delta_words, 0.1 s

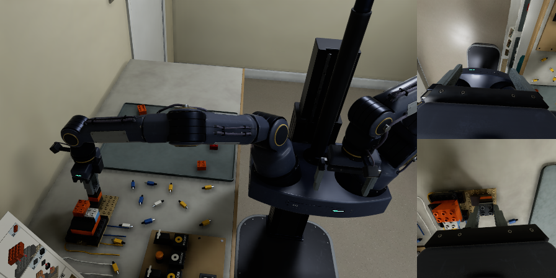R -334 824 745, 1 100 1, 11 -1 99, 31. L 359 642 597, 0 100 0, -99 0 12, 110. Base. Camera 906, 2 64 77, 100 -4 0

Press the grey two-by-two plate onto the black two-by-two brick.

R down 1 close 31 L right 0 tipaway 0 B500500500
